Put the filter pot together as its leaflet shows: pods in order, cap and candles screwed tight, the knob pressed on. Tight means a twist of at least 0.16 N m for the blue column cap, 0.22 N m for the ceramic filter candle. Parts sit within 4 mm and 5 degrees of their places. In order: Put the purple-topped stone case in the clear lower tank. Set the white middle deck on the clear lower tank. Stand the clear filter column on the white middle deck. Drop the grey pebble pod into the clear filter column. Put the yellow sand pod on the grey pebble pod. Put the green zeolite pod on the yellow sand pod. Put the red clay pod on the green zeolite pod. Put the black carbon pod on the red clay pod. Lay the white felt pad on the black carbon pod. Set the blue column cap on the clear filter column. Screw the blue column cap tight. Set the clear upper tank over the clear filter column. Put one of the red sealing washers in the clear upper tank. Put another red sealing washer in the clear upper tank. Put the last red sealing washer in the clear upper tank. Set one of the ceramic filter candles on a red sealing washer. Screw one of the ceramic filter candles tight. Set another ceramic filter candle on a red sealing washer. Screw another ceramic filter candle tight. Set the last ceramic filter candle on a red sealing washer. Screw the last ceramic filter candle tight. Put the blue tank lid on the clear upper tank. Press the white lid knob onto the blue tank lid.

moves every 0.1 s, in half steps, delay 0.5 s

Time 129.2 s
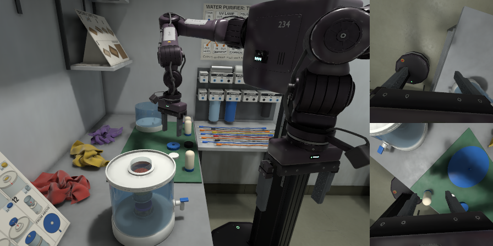C521 R490588448500600500423500563065e487486517 L551570329500600501402500481110e618475311

R531534601500502500500
R530536598
R528540594e579480537
R529548592502502501500e557472522
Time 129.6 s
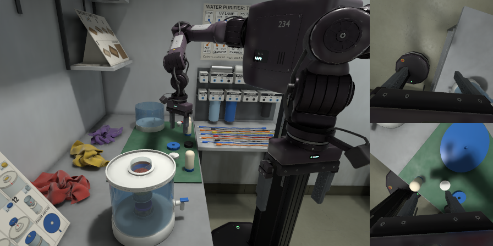C521 R497595470500600500423501564065e505492539 L551570329500600501402500481110e618474311

R525554587e535470509
R520562574e497480498
R517568557e461492486
R510560531e450506481
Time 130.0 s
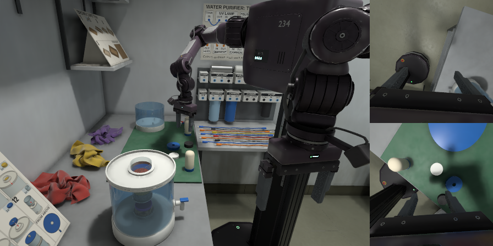C521 R503603492501600499424501565065e527491552 L551570329500600501402500481110e618474311

R505544513
R503522502
hold
hold
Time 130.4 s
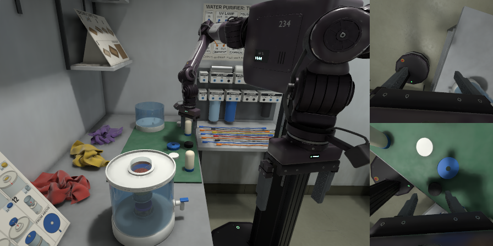C521 R509616510500600500425500566065e527487552 L551570329500600501402500481110e617474311

hold
hold
hold
R499500497
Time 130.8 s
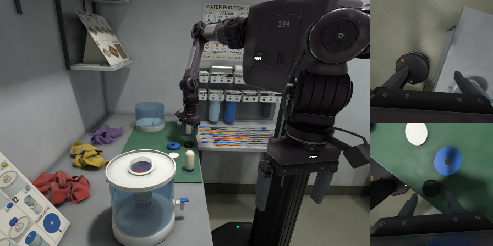C521 R509624513500600500425500566065e522489550 L551570329500600501402500481110e618474311

hold
R501498498
R503498499
hold
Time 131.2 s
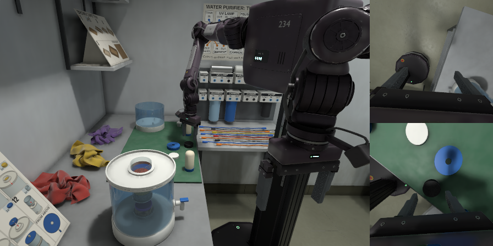C521 R509624513500600500425500566065e522489550 L551570329500600501402500481110e618474311

hold
R502520501
R502542501
R502546501
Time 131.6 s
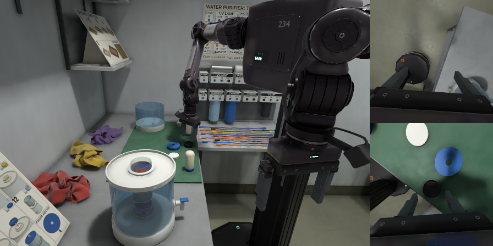C521 R509624513500600500425500566065e522489550 L551570329500600501402500481110e618474311

R500538500
R502520501
R502504501
hold
R502498501500500500460
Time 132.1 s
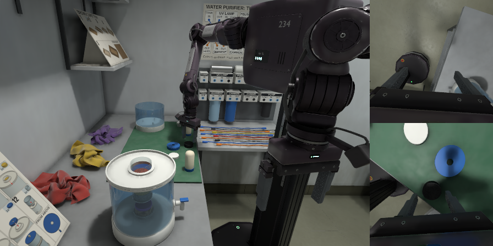C521 R509630513500600500425500566065e515494547 L551570329500600501402500481110e618474311

R502498501500500500460
R500500500500500500460
R501500498500500500460
R503500499500500500490
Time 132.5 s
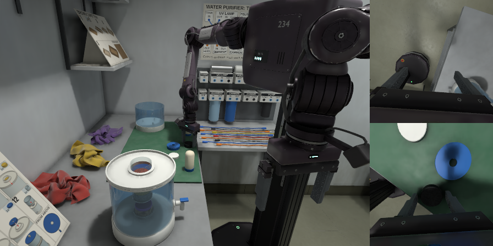C521 R509634513500600500425500566065e513495545 L551570329500600501402500481110e618475311

R503500499500500500490
R503496499500500500490
R503478499
R500458500
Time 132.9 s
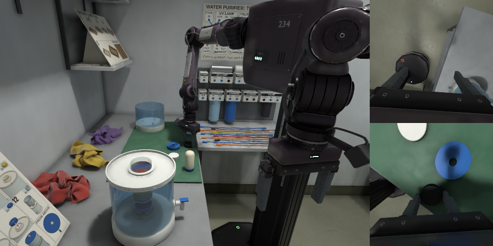C521 R509634513501600500425500566050e513495545 L551570329500600501402500481110e618474311

R502452501
R503460502
R502478501
hold
hold
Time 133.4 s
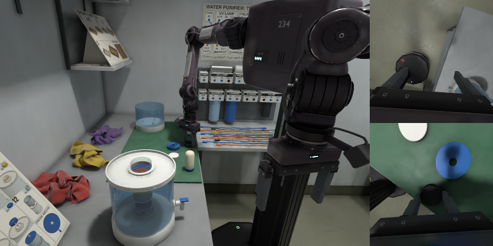C521 R509631513500600500425500566050e517492547 L551570329500600501402500481110e618474311

hold
hold
hold
R504498501
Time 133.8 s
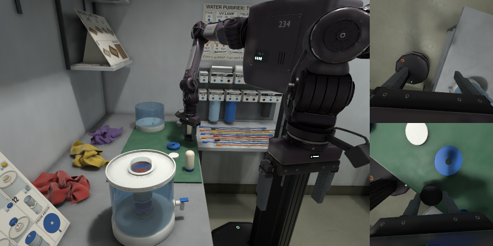C521 R509624513500600500425500566050e521489550 L551570329500600501402500481110e618474311

R504498501
hold
hold
R502474497
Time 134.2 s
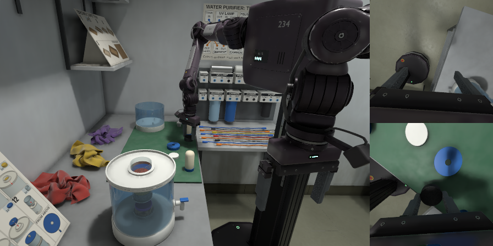C521 R509624513501600500425500566050e521489550 L551570329500600501402500481110e618474311

R500448490
R494432469
R487426448
R479430428500500500500
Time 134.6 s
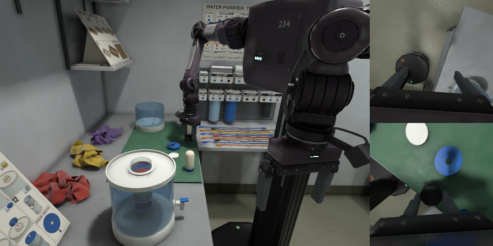C521 R509624513501600500425500566050e521489550 L551570329500600501402500481110e618474311

R475440413
R474448407
R472454406
R474458403
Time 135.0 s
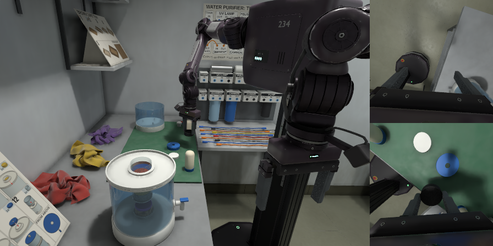C521 R508610506500600500425500566050e528484552 L551570329500600501402500481110e618474311

R474462403
R474464403
R474464400
R472466399500502500500e418518410
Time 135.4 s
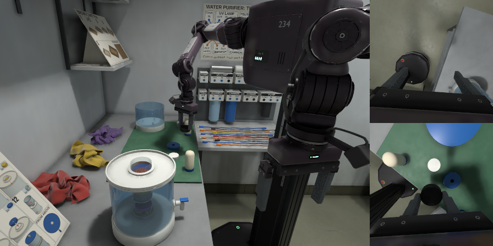C521 R501598486500600500425500566050e518490548 L551570329500600501402500481110e617474311

R472468399e424504405
R474470400e432486401
R475470401e441470392
R474470400e451454391
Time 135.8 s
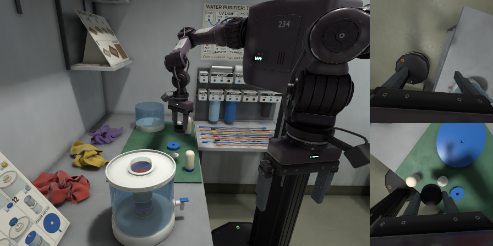C521 R495590465500600500425500566050e500498534 L551570329500600501402500481110e618475311

R474472400e463446390 Le496496499
R472474399e476442387
R471476400e487442387
R471476400499502502500e497452394
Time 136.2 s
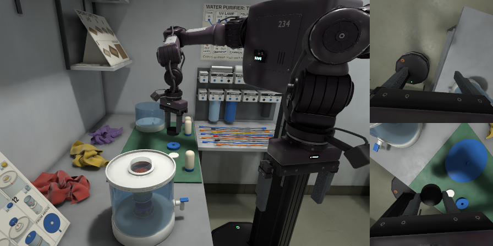C521 R488584442501600500425500567050e484495512 L551570329500600501402500481110e618474311

R469480399e504474394
R471484400
R472486399
R474494407
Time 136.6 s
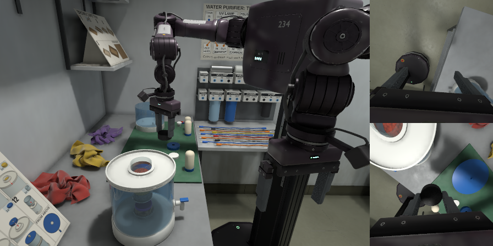C521 R482578419501600501425500567050e478482488 L551570329500600501402500481110e618474311

R477502417
R483510440
R491514467
R495510489
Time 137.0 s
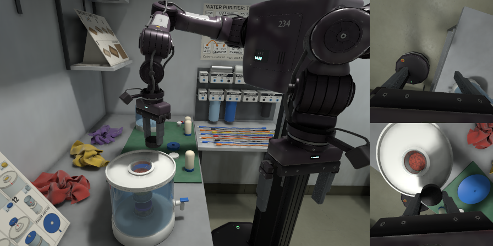C521 R475575396500600500426500567050e480479465 L551570329500600501402500481110e618474311

hold
hold
hold
hold
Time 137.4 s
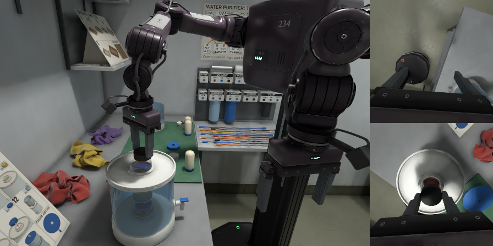C521 R471577381500600500426500567050e485482451 L551570329500600501402500481110e618474311

hold
hold
R498498506
hold
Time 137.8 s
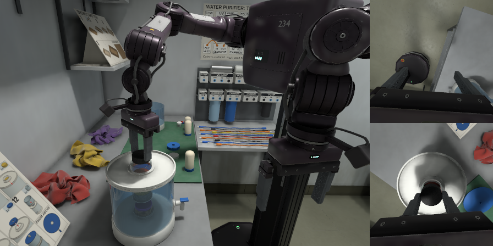C521 R470577381500600500426500567050e485482450 L551570329500600501402500481110e618474311

hold
hold
hold
R502504504
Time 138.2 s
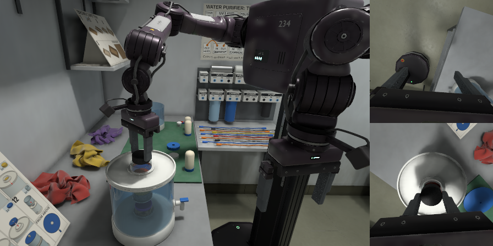C521 R470577381500600500426500567050e485482450 L551570329500600501402500481110e618474311

R504510505
R502512504
R502512504
R502514504
R501512503
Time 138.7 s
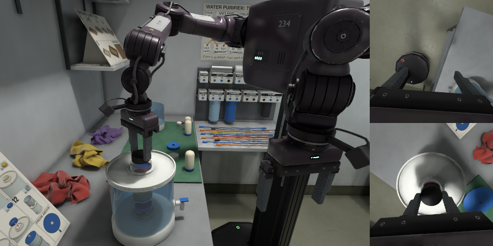C521 R470578381500600500426500567050e485482450 L551570329500600501402500481110e618474311

R501506503
hold
hold
hold
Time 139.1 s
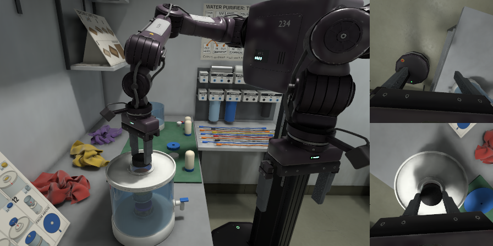C521 R470581382500600500426500567050e485484450 L551570329500600501402500481110e618474311

hold
R502498504500500500514
R502498504500500500511
hold
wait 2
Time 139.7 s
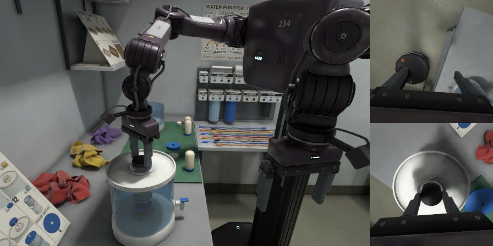C521 R470582382500600500426500567050e485485450 L551570329500600501402500481110e618474311

hold
hold
hold
R503486517
R506476533
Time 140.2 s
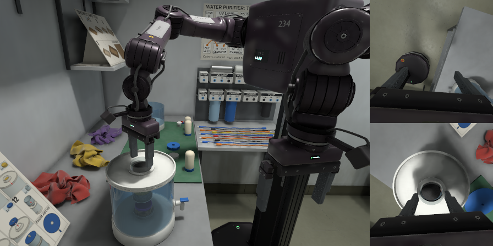C521 R470582382500600500426500567061e485485450 L551570329500600501402500481110e618474311

R511478558
R517488582500500500504
R521500597
R522508602e484496588
R521516604e490498585
R520522603
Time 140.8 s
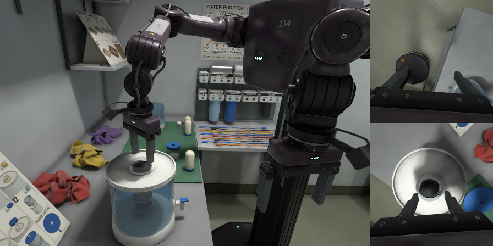C521 R471579386500600500426500567061e482482458 L551570329500600501402500481110e618474311

R521526601
R521530601501502498500
R521532601
R519534600
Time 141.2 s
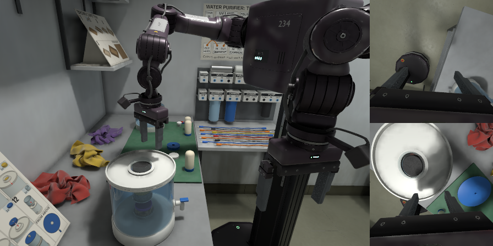C521 R476580407499600500426500567061e478481478 L551570329500600501402500481110e618474311

R519536600
R519538597
R518542594e538532586
R519546593e545538584
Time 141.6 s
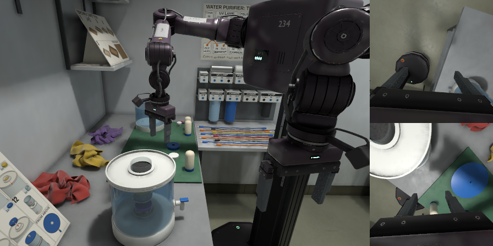C521 R480586429500600500427500568065e480484498 L551570329500600501402500481110e618474311

R519548593e549530577
R516552591e549520570
R516558583e547520556
R516566576
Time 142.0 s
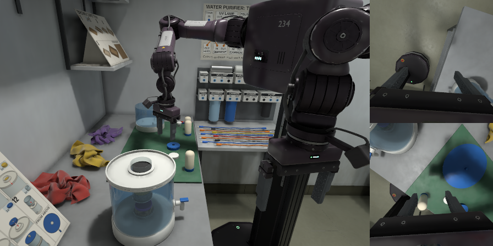C521 R484594451500600500426500568065e487489518 L551570329500600501402500481110e618474311

R511572558
R506572541
R505560521e492522490
R504542508
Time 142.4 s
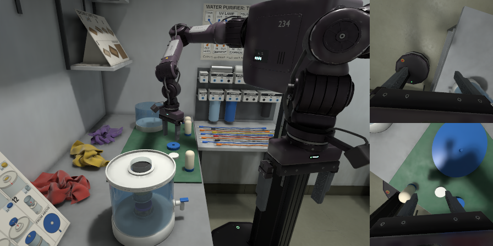C521 R488606471500600500427500568065e498495533 L551570329500600501402500481110e618474311

R503520502
R502504501
hold
hold
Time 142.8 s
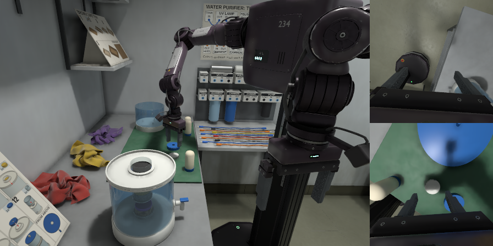C521 R490622483501600501427500568065e500499534 L551570329500600501402500481110e618474311

hold
hold
R501498498
hold
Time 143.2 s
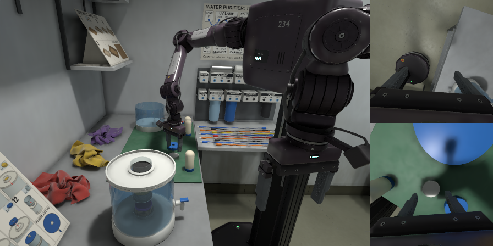C521 R490626483500600501427500568065e499500533 L551570329500600501402500481110e618474311

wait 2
R501522498
R501542498
R501546498
R500536500
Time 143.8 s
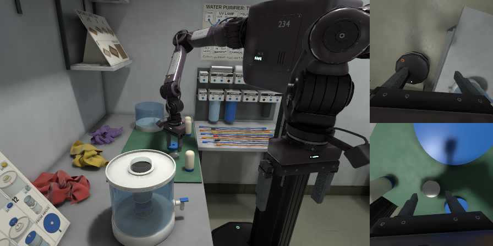C521 R490626483500600501427500568065e499500533 L551570329500600501402500481110e618474311

R502520501
hold
hold
R502498501499500502460
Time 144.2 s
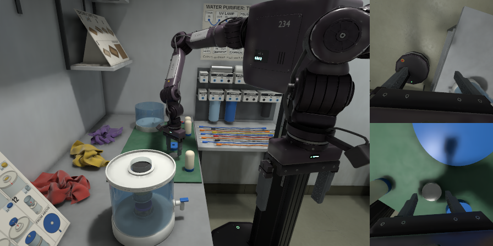C521 R490633482500600501427500568065e496504529 L551570329500600501402500481110e618474311

R500498500500500500460
R502500501500500500460
hold
R502498501500500500460
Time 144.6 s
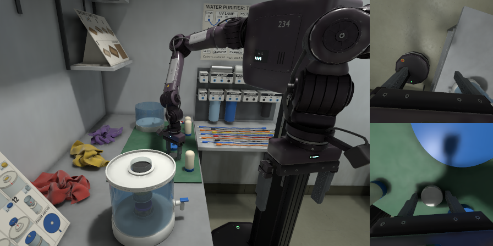C521 R490636482500600501427500568065e495506527 L551570329500600501402500481110e618474311

R502498501500500500490
R502494501500500500490
R502476501500500500490
R501458498
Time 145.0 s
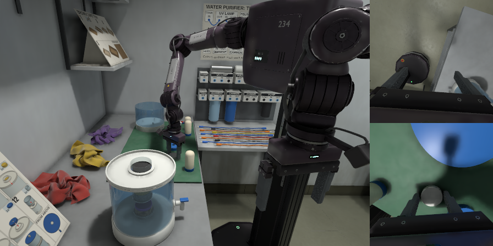C521 R490636482500600500427500568051e495506527 L551570329500600501402500481110e618474311

R501454498
R503462502
R502478501
hold
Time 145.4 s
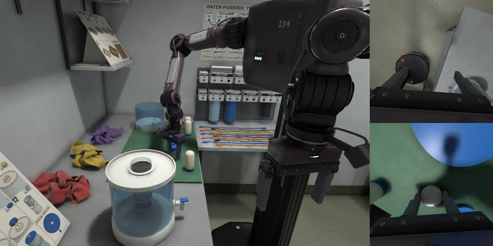C521 R490634482500600500427500568050e496504529 L551570329500600501402500481110e618474311

R500498500
hold
hold
hold
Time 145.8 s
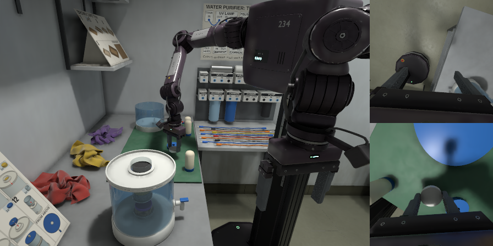C521 R490626482500600500427500568050e499501533 L551570329500600501402500481110e618474311

R502476497
R501450491
R497432479
R494422462
R492424441
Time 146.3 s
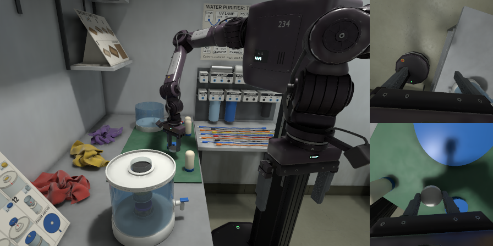C521 R490626482500600500427500568050e499501533 L551570329500600501402500481110e618474311

R487432426e458488459
R484440417e447490442
R483444411
R486450411
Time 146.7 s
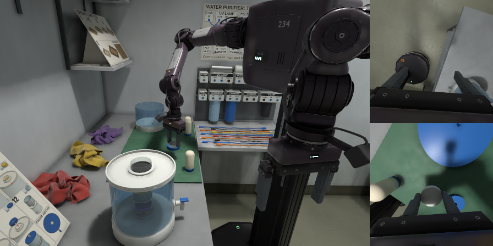C521 R489614479500600500427500568050e501497536 L551570329500600501402500481110e618474311

R485452408
R485456408
R484458407
R484462407e468486408
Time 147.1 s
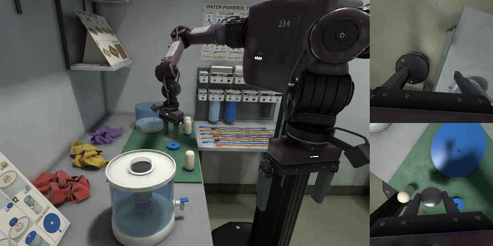C521 R485600462500600500427500568050e492495525 L551570329500600501402500481110e618474311

R483464404e471468403
R484466402e480458397
R483468404e490446397
R483468404e499450398
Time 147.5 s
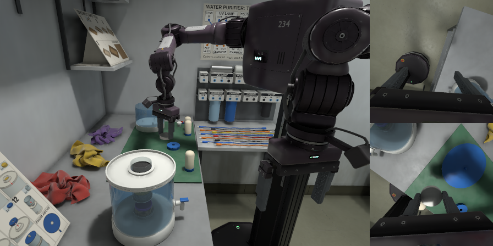C521 R481590441500600500427500568050e482494507 L551570329500600501402500481110e618474311

R481472403
R481480403
R483484404
R483492411497498501500
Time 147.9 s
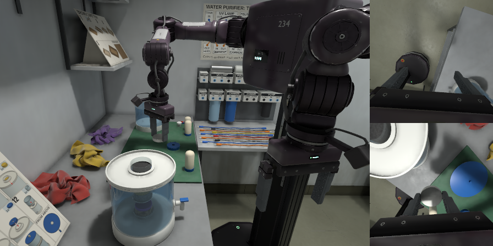C521 R477582419501600500427500568050e478485485 L551570329500600501402500481110e618475311

R485500422
R490510447
R495516472
R497512491
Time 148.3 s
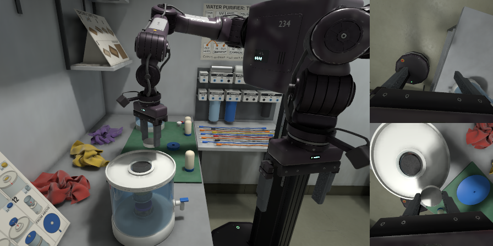C521 R473577397501600501427500568050e480481463 L551570329500600501402500481110e618474311

hold
hold
hold
hold
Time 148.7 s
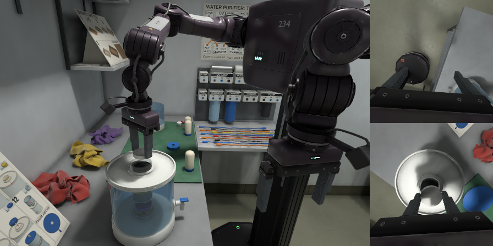C521 R470578382501600500426500567050e485484450 L551570329500600501402500481110e618474311

hold
hold
R503500507
hold
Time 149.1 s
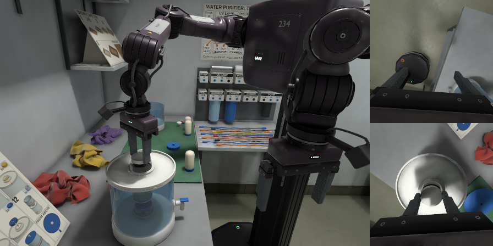C521 R470579381500600500426501567050e485484450 L551570329500600501402500481110e618474311

hold
R501498503
hold
R501500503
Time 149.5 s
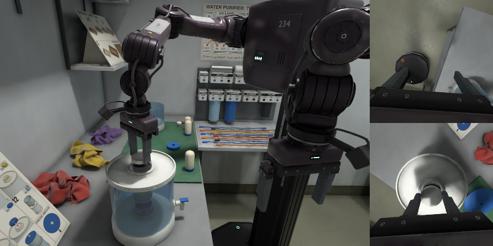C521 R470579381500600500426500567050e485485450 L551570329500600501402500481110e618474311

R499506504
R498510503
R499510504
R502508504
